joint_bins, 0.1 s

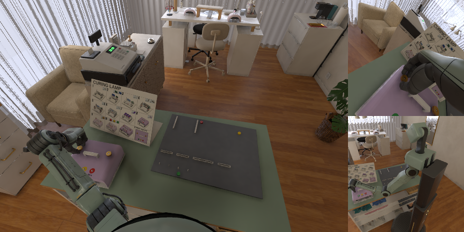R joints -41 32 83 -28 -88 43, 648 373 110, 3 -1 -100, 99 -14 3, 23, tips 19 35 148, 31 78 149, 8 78 150, -13 52 67. Torso joints 664. Base. Camera 109 -13 816, 69 -11 -72, -16 -99 0

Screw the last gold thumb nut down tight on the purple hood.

134 125 134 146 136 99 53 128 128 128 128 128 128 128 128 128 128 127 129 128 128 128 128
